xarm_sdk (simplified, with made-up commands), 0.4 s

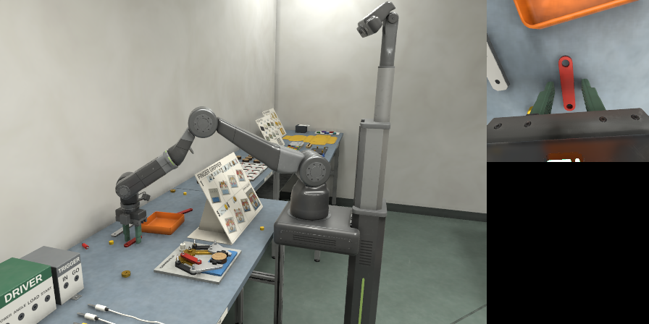R 696 233 14, 0 0 -100, -100 7 0, 42. Base. Camera -121 1335 644, 31 -92 -24, -95 -32 0
arm.set_servo_cartesian([696.3, 233.3, 13.7, 179.8, -0.1, -94.0])
arm.set_gripper_position(324)
base.move(0.0, 0.0, 0.0)

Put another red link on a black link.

arm.set_servo_cartesian([696.3, 233.5, 13.5, 179.8, -0.2, -94.0])
arm.set_gripper_position(0)
